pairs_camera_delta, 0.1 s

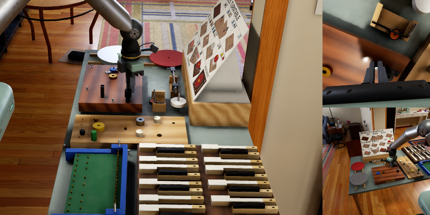R -111 -68 1755, -5 86 51, 49 46 -74, 7. Base. Camera 1673, 5 -86 -51

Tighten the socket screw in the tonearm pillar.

position x=-1 y=-1 z=+1 rotation rx=+0.9 ry=-15.9 rz=-9.5 grip=+15
